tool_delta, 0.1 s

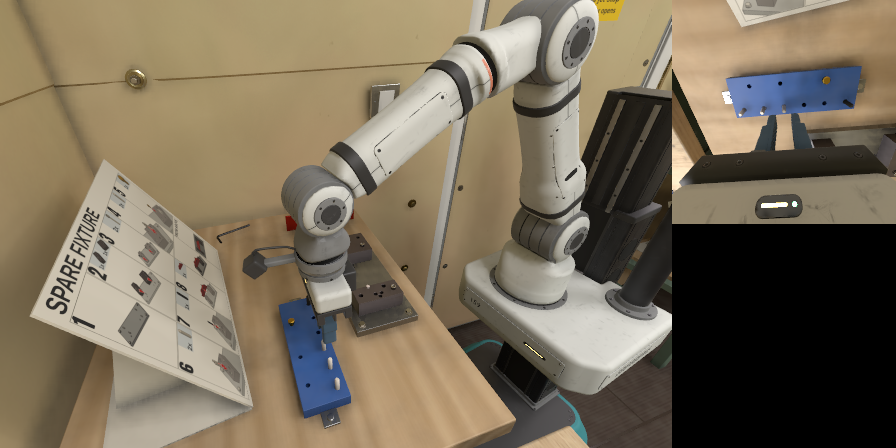R -24 404 344, 1 100 0, -31 0 95, 20. Camera 473, -1 53 85, 100 2 0

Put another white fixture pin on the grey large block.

R500500503
